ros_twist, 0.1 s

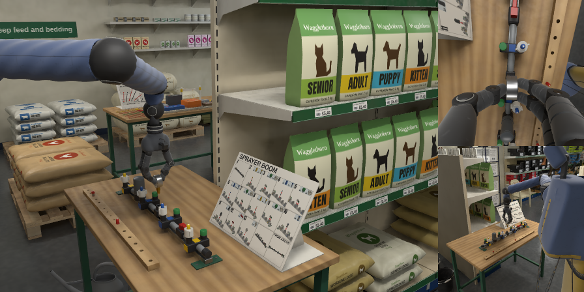R 419 -733 1040, 0 0 -100, -72 69 1, 17, tips 0 -19 176, 15 20 178, -15 21 178. Base. Camera -946 -1318 1584, 93 23 -28, 24 -97 -1

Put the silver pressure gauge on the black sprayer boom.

twist: {linear: {x: 0.006, y: 0.001, z: -0.096}, angular: {x: 0.00, y: 0.00, z: 0.00}}
gripper: {position: 0.002}
thumb: {thumb_x: 0.000, thumb_y: 0.000, thumb_z: 0.000}
index: {index_x: 0.000, index_y: 0.000, index_z: 0.000}
middle: {middle_x: 0.000, middle_y: 0.000, middle_z: 0.000}
cmd_vel: {linear: {x: 0.000, y: 0.000}, angular: {z: 0.00}}
